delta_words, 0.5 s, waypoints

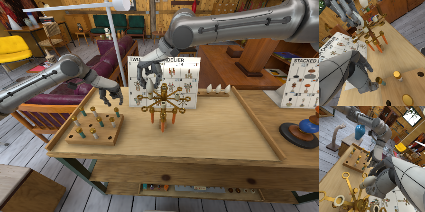R -37 271 424, 1 100 0, -97 1 25, 24, tips 15 29 134, 26 72 136, 6 67 135, -11 46 61. L -222 397 453, 0 100 0, -98 0 -22, 21, tips 14 -25 135, 16 -78 136, 7 -47 80, -11 -44 71. Base. Camera 1335, 0 67 74, 100 0 0

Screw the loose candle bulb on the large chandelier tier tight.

R right 2 down 1 near 3 tipaway 1 cw 53 close 15t502523494i498486496m500491497r500501500 L left 1 away 1t500500500i500500500m500500499r500500500 B500500500
